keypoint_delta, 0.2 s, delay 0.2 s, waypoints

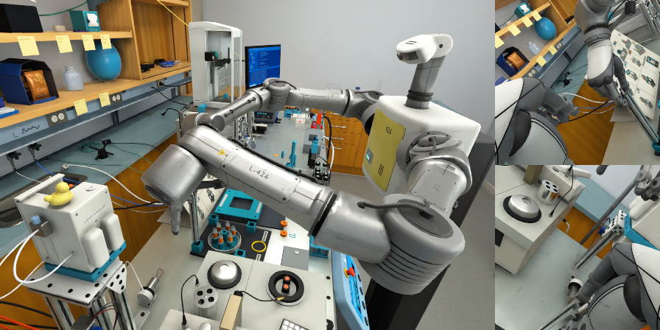R -165 490 708, 1 100 0, -26 0 -97, 6, tips 16 35 134, 17 65 135, 7 48 68, -11 47 60. L -167 380 506, -12 96 24, 44 26 -86, 104, tips 9 10 133, 25 -112 135, 6 -113 135, -11 -113 131. Base. Camera 731, 1 46 89, 100 -3 0

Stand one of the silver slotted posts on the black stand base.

R502512496499500495501500505t502522493i504479492m500500500r500500500 L500500500t500500500i500500500m500500500 B500500500
